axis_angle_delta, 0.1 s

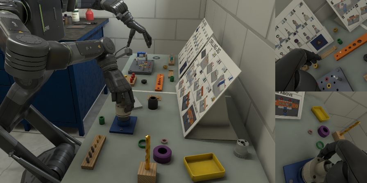R 438 -253 892, 0 0 -100, 68 -74 0, 53, tips 15 10 125, 24 78 125, 6 78 125, -10 43 56, -22 42 51. L 430 271 971, 0 0 -100, -100 0 0, 96, tips 15 12 123, 21 -106 124, 4 -106 125, -13 -107 122, -28 -104 102. Base. Camera 589 -980 1334, -12 88 -46, 99 13 -1

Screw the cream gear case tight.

right position: -0.2 0.0 0.0; rotation: -0.01 0.03 1.00 1.7; gripper: 3.8; thumb: 0.0 0.4 0.0; index: 0.0 -0.3 0.0; middle: 0.0 -0.3 0.0; ring: 0.0 -0.1 0.0; little: 0.0 0.0 0.0
left rotation: 0.14 -0.98 -0.11 0.1
